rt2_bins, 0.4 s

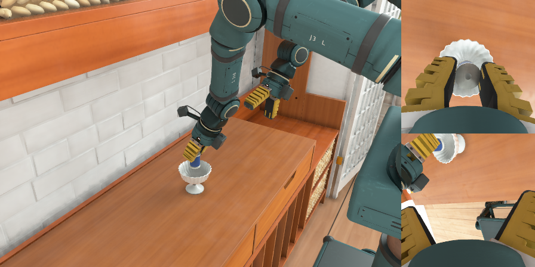R 502 -131 231, 24 48 -84, -16 -84 -52, 87. L 623 21 132, 43 2 -90, 4 -100 -1, 26. Camera 133 750 664, 48 -74 -47, -84 -55 1

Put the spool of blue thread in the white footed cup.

0 128 128 128 128 128 128 0 128 129 105 128 128 128 206
